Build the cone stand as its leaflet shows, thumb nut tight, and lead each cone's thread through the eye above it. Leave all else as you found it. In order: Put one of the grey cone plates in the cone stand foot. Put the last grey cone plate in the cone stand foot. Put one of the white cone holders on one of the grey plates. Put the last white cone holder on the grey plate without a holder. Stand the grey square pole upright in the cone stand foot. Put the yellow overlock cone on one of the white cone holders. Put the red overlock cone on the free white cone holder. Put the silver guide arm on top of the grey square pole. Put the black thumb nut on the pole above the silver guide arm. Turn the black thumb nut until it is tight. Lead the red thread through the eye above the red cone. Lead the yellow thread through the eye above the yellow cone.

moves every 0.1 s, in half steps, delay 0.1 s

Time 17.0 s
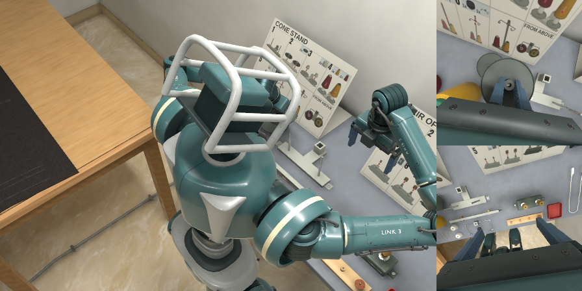C551 R583730419500600499560500420110e604707355 L538777510535588531566501425020e449731521

L525502436502554499500
L523504445502548499500e513500502
L518504457500538500500e511498503
L511502475497522499500e507498500
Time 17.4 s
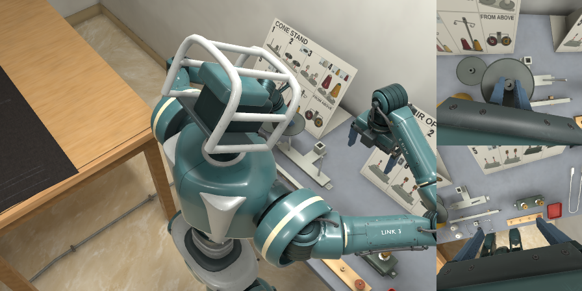C551 R583730419500600499560500420110e604707355 L543777497544588516532501405020e451731521

L504500491
L500500500500500500500
L498500501
hold
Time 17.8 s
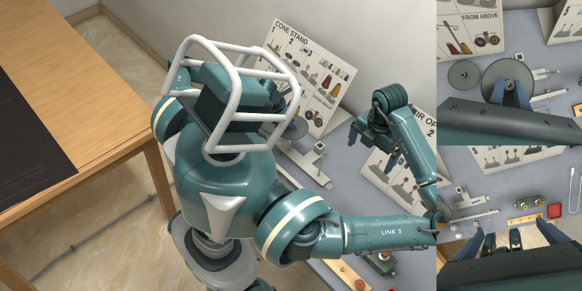C551 R583730419500600499560500420110e604707355 L545778494546588510523500403020e452731521

hold
hold
L500510504
L500518507
L499516505
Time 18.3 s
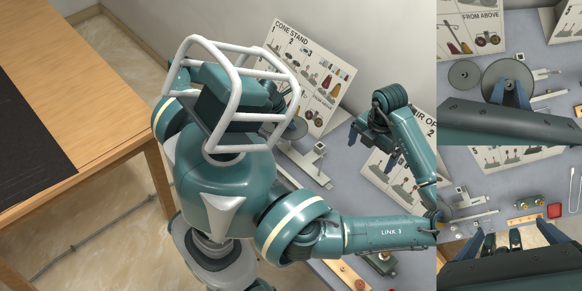C551 R583730419500600499560500420110e604707355 L544779494545588511523500403020e452732521

L499508503
L500506500
L500508500
L500510500
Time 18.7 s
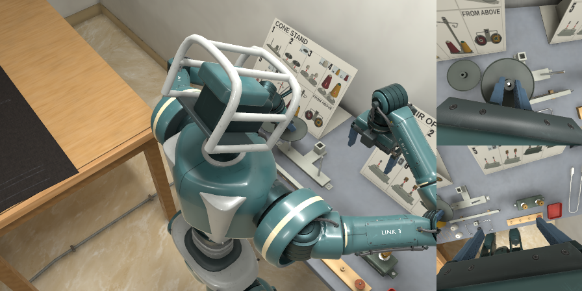C551 R583730419500600499560500420110e604707355 L544781495545588511523500403020e452732521

L500510500
hold
hold
hold
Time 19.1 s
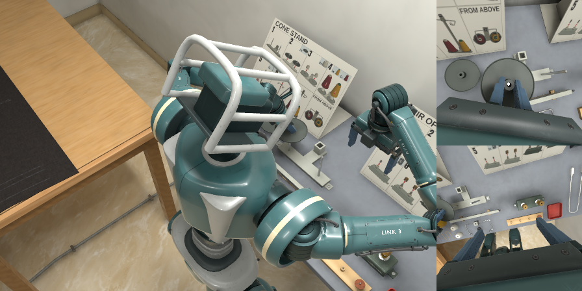C551 R583730419500600499560500420110e604707355 L544783495546588510523500403020e451733520

L500528500
L501556502
L499576503
L499580503
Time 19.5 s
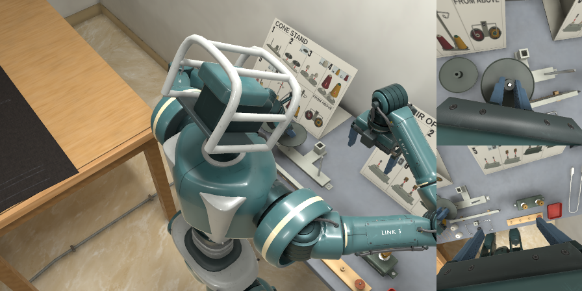C551 R583730419500600499560500420110e604707355 L545790495546588510523500403020e451735519

L499578503
L499572503
L501552502e503516493
L501532502e505508497
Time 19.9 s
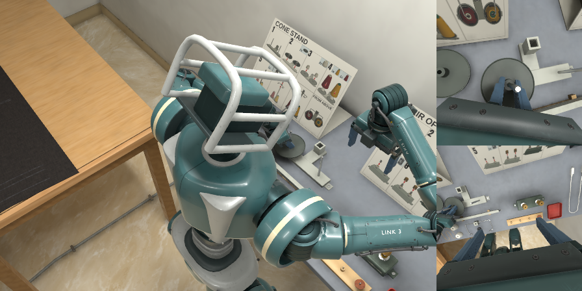C551 R583730419500600499560500420110e604707355 L544806495545588510522500403020e451742517

L499514503e502502499
hold
hold
hold
L499502503500498500519
